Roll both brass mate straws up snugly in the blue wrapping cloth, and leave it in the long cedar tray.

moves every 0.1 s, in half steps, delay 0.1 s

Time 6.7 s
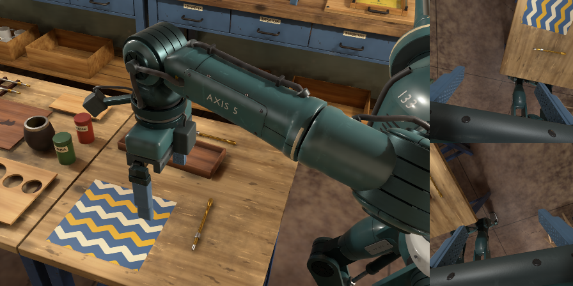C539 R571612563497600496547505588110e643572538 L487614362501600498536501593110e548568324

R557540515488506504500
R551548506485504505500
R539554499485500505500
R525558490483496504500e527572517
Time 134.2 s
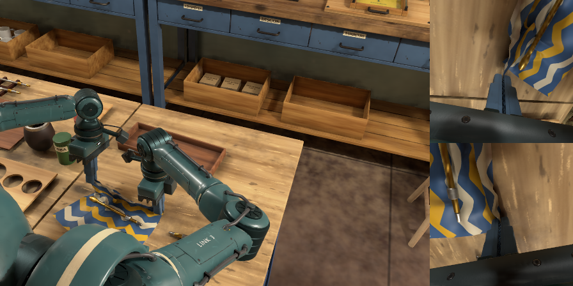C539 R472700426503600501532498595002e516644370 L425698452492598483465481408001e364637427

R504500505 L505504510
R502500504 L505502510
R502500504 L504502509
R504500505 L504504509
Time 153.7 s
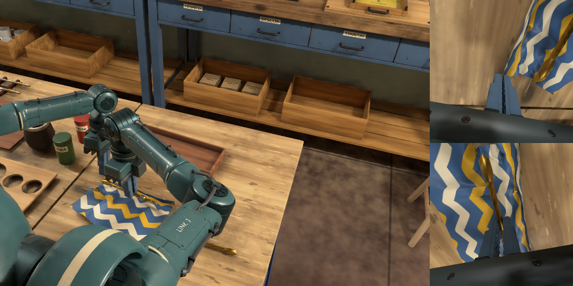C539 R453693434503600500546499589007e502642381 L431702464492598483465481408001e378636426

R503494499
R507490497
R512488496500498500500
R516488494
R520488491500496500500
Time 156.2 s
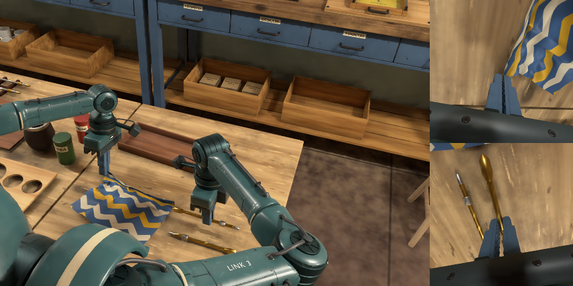C539 R503693412504600500534498594007e536639350 L431702464492598483465481408001e379636426

R514522492500498500500
R508518498500498500500
R503516499500498500500
R500510500
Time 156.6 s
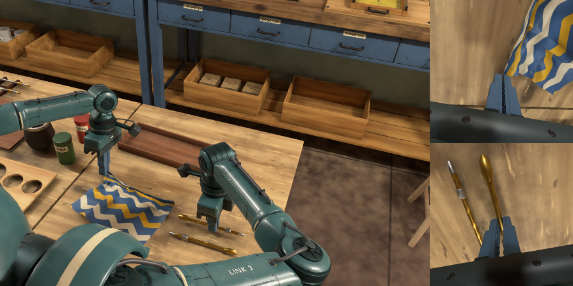C539 R506697411503600500532499595007e537640348 L431702464492598483465481408001e379636426

hold
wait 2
R500502500
R500504500
R500506500
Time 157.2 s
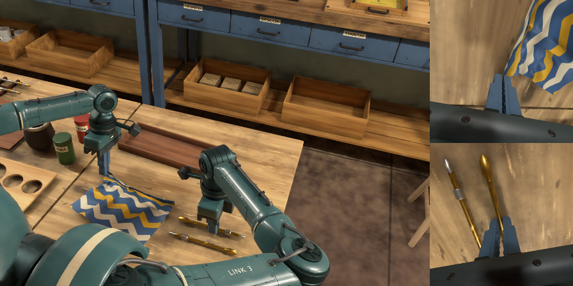C539 R507699411503600500532499595007e536641348 L431702464492598483465481408001e379636426

R499506502
R499506502
R500506500
R500506500
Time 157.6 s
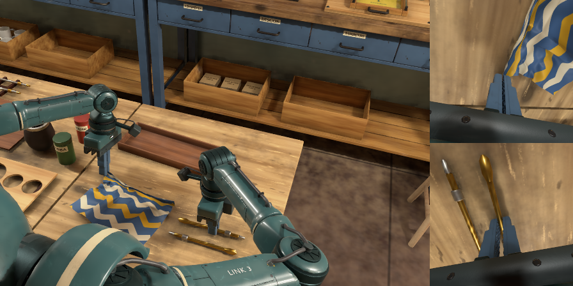C539 R506700411503600500532499595007e536641348 L431702464492598483465481408001e379636426

R500500500
hold
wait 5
R500500500500500500505
R500500500500500500504
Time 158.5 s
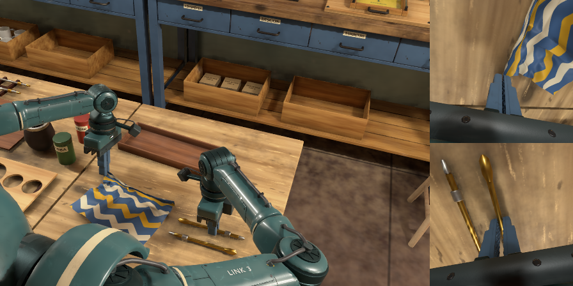C539 R506700411503600500532499595007e536641348 L431702464492598483465481408001e379636426

hold
hold
hold
R500500500500500500505
hold
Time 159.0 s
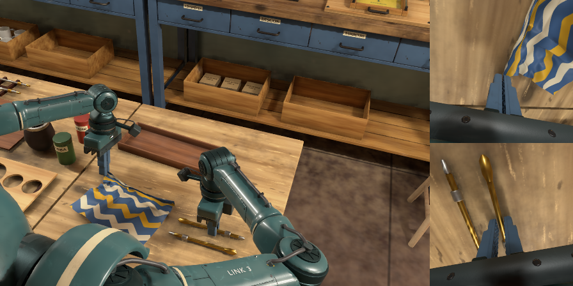C539 R506700411503600500532499595011e536641348 L431702464492598483465481408001e379636426

R500500500500500500503
R500494500
R501484498
R501476498
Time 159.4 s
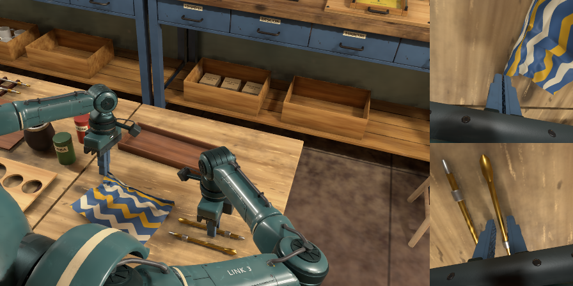C539 R506700411503600500532499595018e536641348 L431702464492598483465481408001e379636426

R501474498500500500504
R500476500
R499482502
R495482504
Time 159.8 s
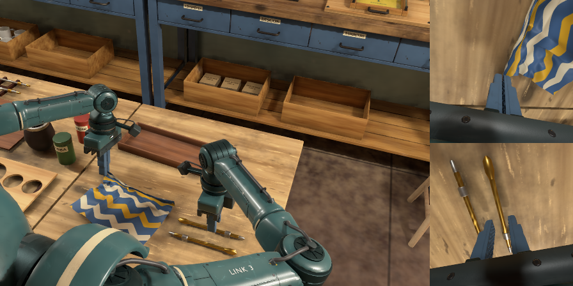C539 R506694411503600500532498595022e537639348 L431702464492598483465481408001e379636426

R491482504500500500506
R486480508
R482480510500500500503
R480480513
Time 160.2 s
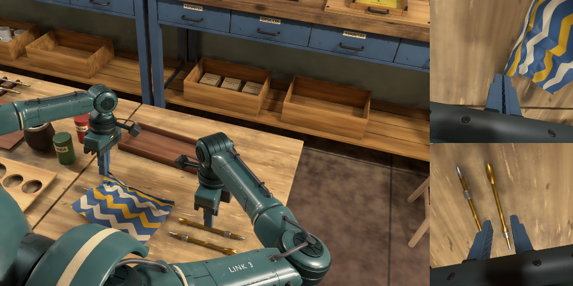C539 R504691412503600501532498595031e537638349 L431702464492598483465481408001e379636426

R476482516500500500504
R471486520
R466490521500500500503
R466492521
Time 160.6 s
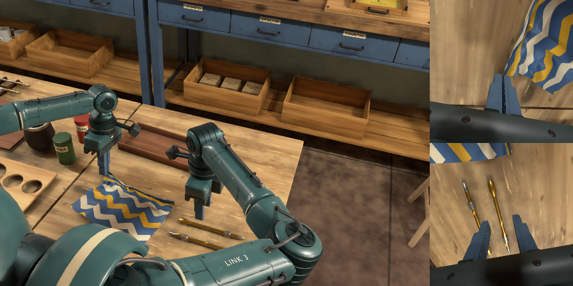C539 R499687416503600500532498595038e534638354 L431702464492598483465481408001e379636426

R463494521
R466496521
R470498517
R481500512
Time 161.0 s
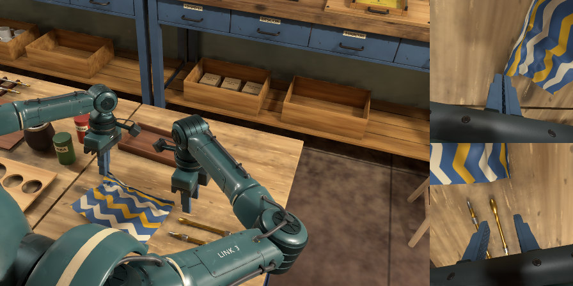C539 R492686420504600500532498595038e530638360 L431702464492598483465481408001e379636426

R490500505502500501505
R497500501
R501500498499500502497
hold
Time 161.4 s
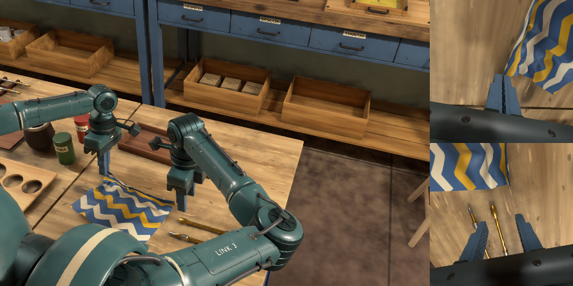C539 R490686421503600501532498595043e528639362 L431702464492598483465481408001e379636426

hold
L499492497
L499484494503500499500
L499478494
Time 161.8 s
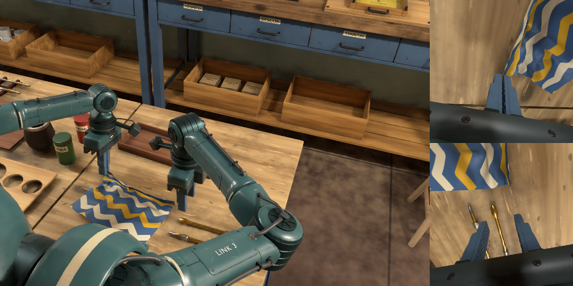C539 R490686421503600500532499595040e528639362 L431701464493598483465481408001e378636426

L498478492503500499500
L499474490504500498500
L500472488504500498500
L500470488504500498500
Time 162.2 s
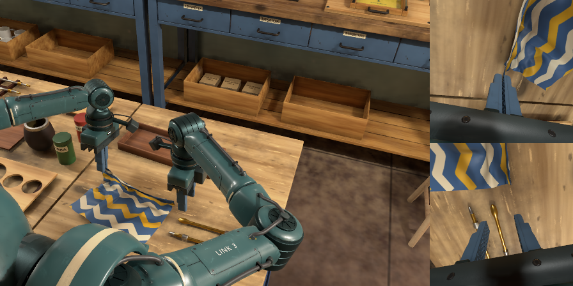C539 R490686421503600500532499595040e528639362 L430696462494599486465485408001e374635427

L501470487506500499500
L501468487506500499500
L501468484504500498500
L502466482504500498500
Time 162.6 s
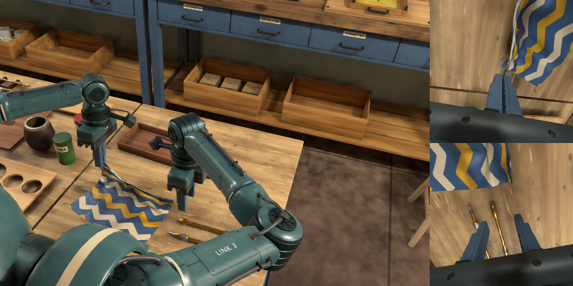C539 R490686421503600500532499595040e528639362 L431689459495599490465489407001e369633428

L502466482506500499500
L505466482506500499500
L505466482506500499500
L507466481504500498500
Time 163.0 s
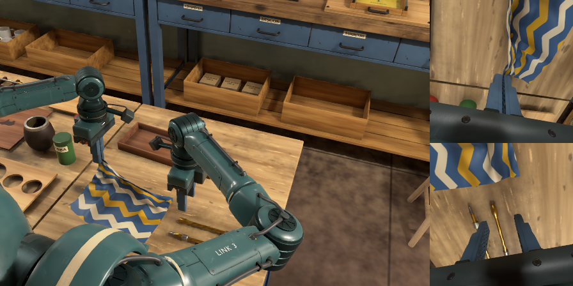C539 R490686421503600500532499595040e528639362 L431682455496600494465493407001e366631429

L508468479504500498500
L507470478506500499500
L507472478506500499500e495484504
L507472478504500498500
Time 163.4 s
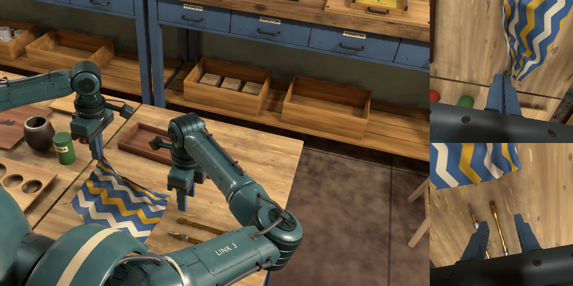C539 R490686421503600500532499595040e528639362 L433675451498600498464497407001e364629429

L508474479504500498500
L507478481
L507480481503500499500
L505482484503500499500
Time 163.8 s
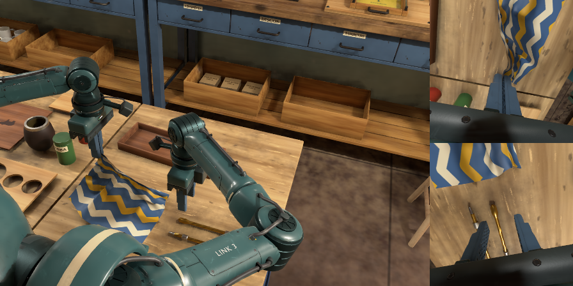C539 R490686421503600500532499595040e528639362 L434670447499600500465500406001e364626430

L506486487503500499500
L504492493
hold
L500500500
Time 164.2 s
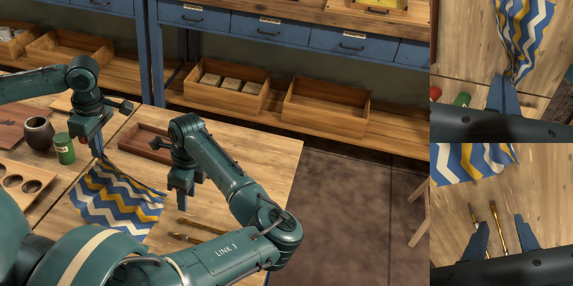C539 R490686421503600500532499595040e528639362 L435667445499600502465502407001e364625430

hold
hold
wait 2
R495498497500500500503 L497506505
R490494494500500500495 L495510508
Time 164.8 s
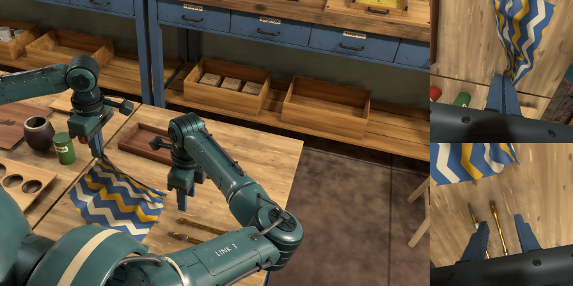C539 R490686421503600500532499595040e528639362 L435667445499600502464501407001e364625430

R486492491 L493514512497500501500
R485490490500500500493 L493516512496500502500
R483490489 L493520512496500502500
R480490487500500500497 L491522514496500502500
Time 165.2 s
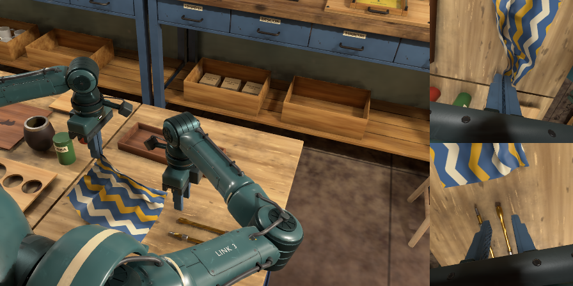C539 R487684419503600500532499595032e528639362 L434671447498600500465499406001e364626430

R478492486 L491522514494500501500
R474492486500500500496e498494503 L491524514
R471492486 L491528514496500502500
R470490488500500500496 L491530514494500501500
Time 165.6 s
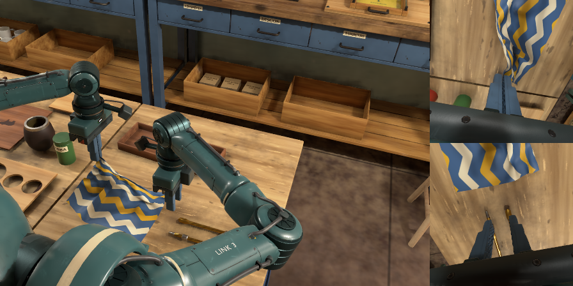C539 R482682416503600501532498595025e528638362 L432676450497600497465496407001e363628429

R470492488 L494532513494500501500
R469490490500500500496 L493532512494500501500
R464492489 L493534512494500501500
R463494488500500500496 L493534515494500501500
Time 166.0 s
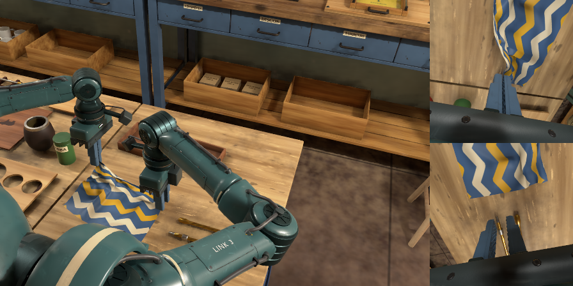C539 R475680414503600501532498595017e526638364 L430682452496600492465491407001e364631429

R463496491 L496536514496500502500
R463496491500500500497 L495536511496500502500
R463496491 L496536510496500502500
R464496494 L498534511494500501500
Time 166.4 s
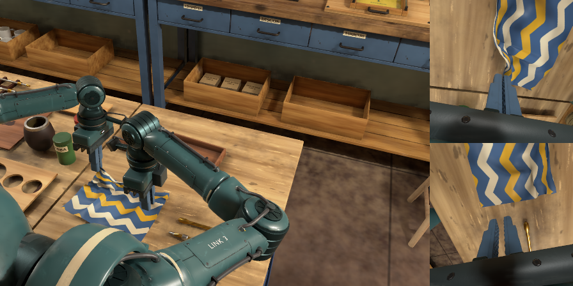C539 R467679412503600501532498595010e523639367 L429690455494599489465487407001e366634428

R464496494 L499534509494500501500
R463498495500498500497 L497534508496500502500
R465498495 L498532506496500502500
R469498497500500500495 L498528506
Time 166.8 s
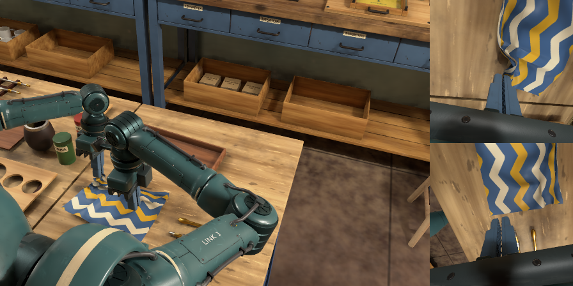C539 R460679410503600501531498595004e519640370 L429697457493599485465484408001e369636427

R473498497 L500524504497500501500
R477500499 L500520504497500501500
R487502499 L500512504
hold
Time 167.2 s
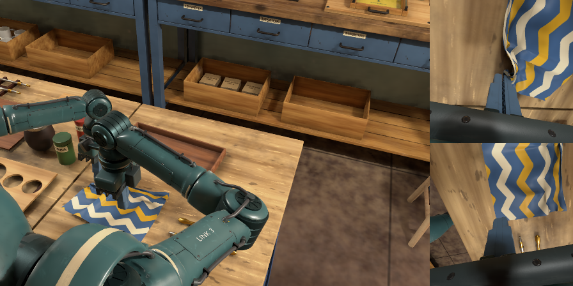C539 R454678410503600501532498595000e515640373 L429702458493598483465481408001e371638426

R498500499
hold
L500500500
R499500502
R495502504
R491504504
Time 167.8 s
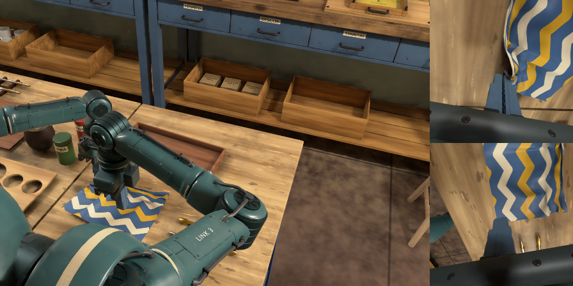C539 R454679410503600501532498595000e515641373 L429702458493598483465481408001e371638426

R489504502
R491504504
R490504505
R490504505
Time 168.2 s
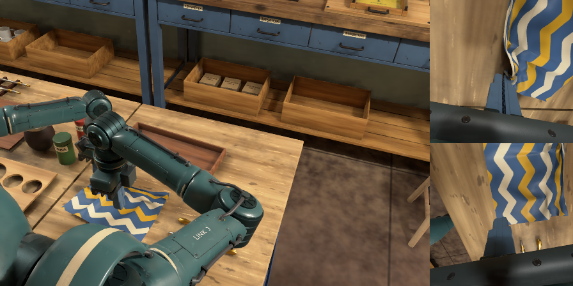C539 R452679411503600501532498595000e513641374 L429702458493598483465481408001e371638426

R488504504
R490504505
R490504505
R490502505
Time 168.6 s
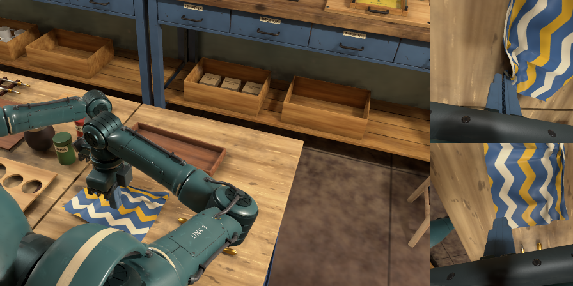C539 R450680412503600501532498595000e511641375 L429702458493598483465481408001e371638426

R488504504
R489504502
R491506504
R491506504
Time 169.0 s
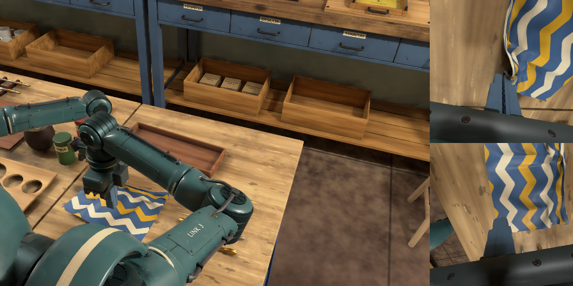C539 R447681413503600501532498595000e509642376 L429702458493598483465481408001e371638426

R490506505
R488504504
R491504504
R491506504
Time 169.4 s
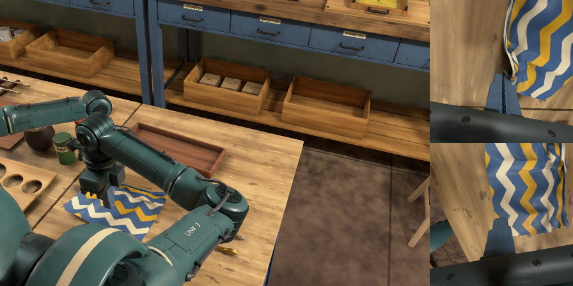C539 R445682414503600501532498595000e507642377 L429702458493598483465481408001e371638426

R491508504
R492508502
R492506502
R491506504
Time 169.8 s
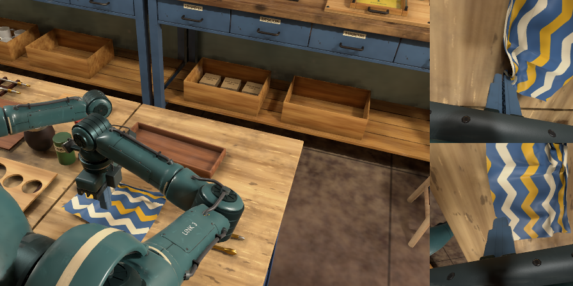C539 R443683414503600501532498595000e505643378 L429702458493598483465481408001e371638426

R491506504
R492506502
R492508502
R492508505
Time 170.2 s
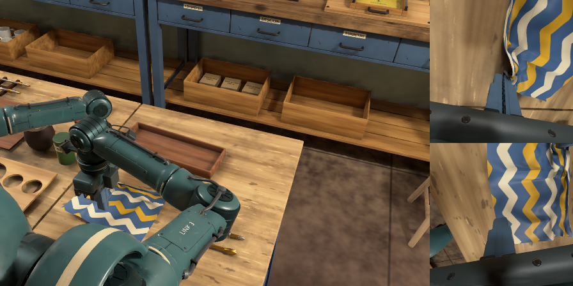C539 R441685415503600501532498595000e504643379 L429702458493598483465481408001e371638426

R492508505
R492508505
R491508504
R491508504
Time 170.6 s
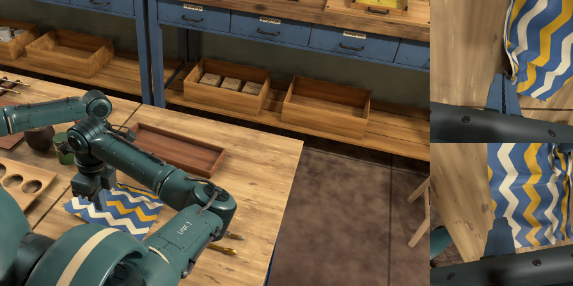C539 R440687416503600501532498595000e502644379 L429702458493598483465481408001e371638426

R493508503
R495508504
R493508503
R493510503
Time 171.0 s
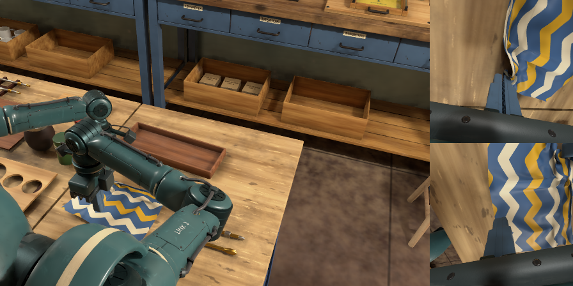C539 R438688416503600501532498595000e500644380 L429702458493598483465481408001e371638426

R493510503
R493508503
R494508501
R494510501
